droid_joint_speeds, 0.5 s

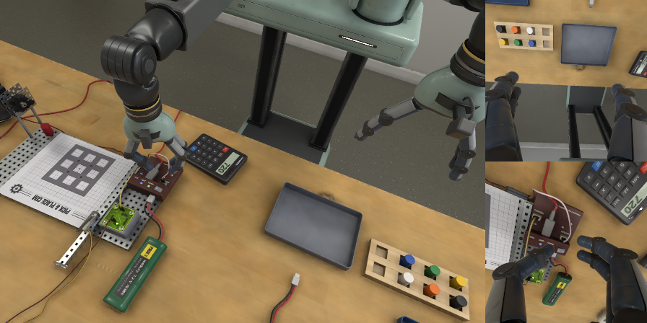R joints -2 88 245 4 -88 -116, 715 -129 92, 0 7 -100, -47 88 6, 31, tips 0 -25 144, 12 23 145, -12 23 145. L joints 12 105 169 0 -105 78, 607 285 264, 0 0 -100, 0 -100 0, 126, tips 0 75 145, 12 -74 147, -12 -74 147. Torso joints 655. Camera 1008 139 605, -59 -18 -79, -41 91 9

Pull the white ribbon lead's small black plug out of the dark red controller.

[0.00, 0.00, -0.001, 0.00, 0.00, 0.00, 0.67, 0.000, -0.022, 0.008, 0.000, 0.021, 0.007, 0.000, 0.018, 0.006, 0.00, 0.00, 0.000, 0.00, 0.00, 0.00, 0.00, 0.000, 0.000, 0.000, 0.000, 0.000, 0.000, 0.000, 0.000, 0.000, 0.000]
